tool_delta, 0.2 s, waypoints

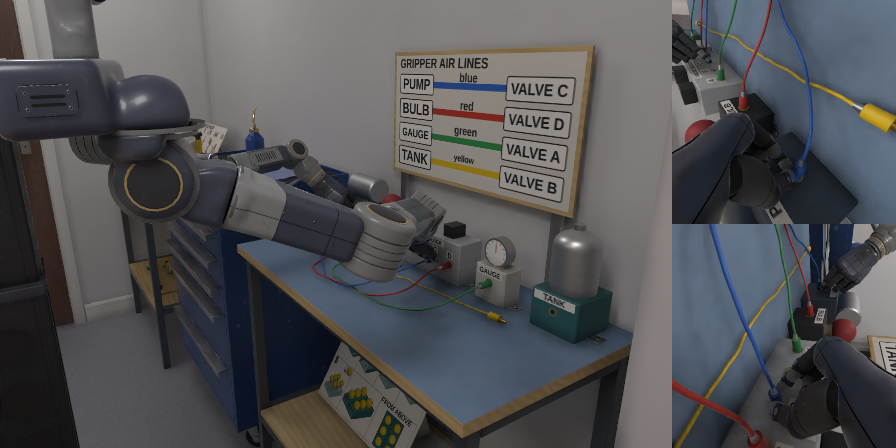R 208 442 1132, 58 71 41, -58 0 82, 3, tips 14 34 124, 16 59 126, 7 45 63, -10 43 56, -22 42 51. L 22 436 1453, 52 68 52, -44 -31 84, 0, tips 14 -44 122, 16 -55 123, 7 -43 72, -10 -40 63, -21 -39 57. Base. Camera 495, -1 30 95, 100 2 0

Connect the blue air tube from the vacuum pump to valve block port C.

R494502475501500501514t500491500i499510499m500500505r500498504l500498504 L496506479500500500518t501521503i499488502m500500503r500500503l500500503 B501500500
